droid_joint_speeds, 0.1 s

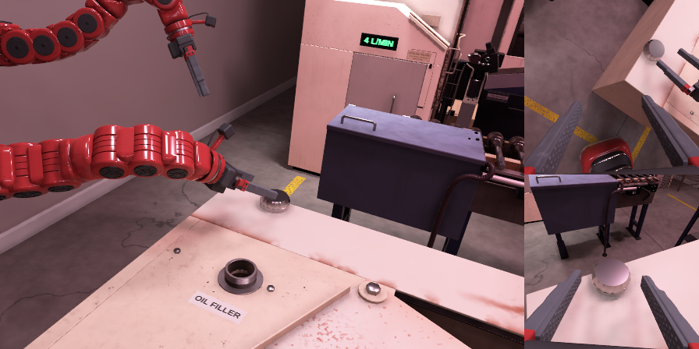R joints 35 9 -29 19 -16 -21 138, 796 -126 67, 82 25 -51, 29 -96 0, 80. L joints 46 26 -30 14 6 -39 -169, 717 127 211, 31 -33 -89, -10 -94 32, 80. Torso joints 703. Camera 508 -908 535, 31 83 -47, 95 -31 7

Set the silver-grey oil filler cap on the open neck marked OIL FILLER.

[0.12, 0.04, 0.04, -0.12, 0.09, 0.10, 0.11, 0.00, 0.00, 0.00, 0.00, 0.00, 0.00, 0.00, 0.00, 0.00, 0.000]
